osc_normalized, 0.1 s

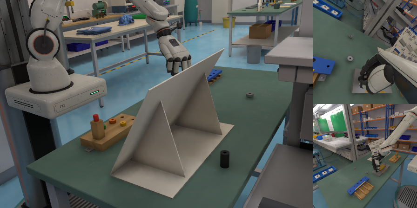R 410 400 72, -9 4 -100, 94 -34 -10, 14, tips 21 47 176, 33 83 177, 8 82 177, -14 61 79, -31 59 72. Base. Camera 1080 -646 465, -57 73 -37, 81 59 -7

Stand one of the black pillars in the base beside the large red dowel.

[0.001, 0.001, -0.027, 0.000, 0.000, 0.000, 1.00, 0.000, 0.000, 0.000, 0.000, 0.000, 0.000, 0.000, 0.000, 0.000, 0.000, 0.000, 0.000, 0.000, 0.000, 0.000, 0.000, 0.000, 0.000]
